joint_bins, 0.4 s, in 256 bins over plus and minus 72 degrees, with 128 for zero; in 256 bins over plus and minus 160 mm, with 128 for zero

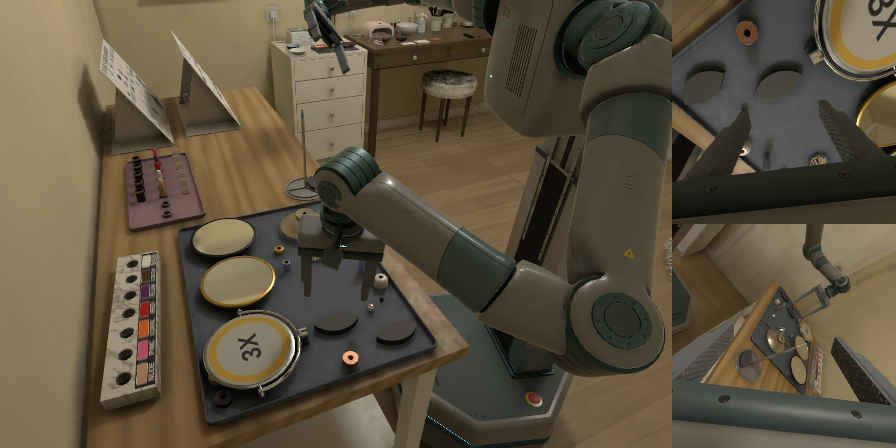R joints 77 85 -85 93 -21 85 -147, 454 -404 308, -10 94 -33, 61 32 72, 128. L joints 35 51 -34 115 -108 99 125, 521 311 83, 3 -21 -98, 99 -15 6, 89. Torso joints 743. Base. Camera 583 848 614, -9 -81 -58, -99 11 0

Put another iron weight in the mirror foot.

128 128 128 128 128 128 128 255 121 128 129 122 124 122 136 178 128 128 128 128
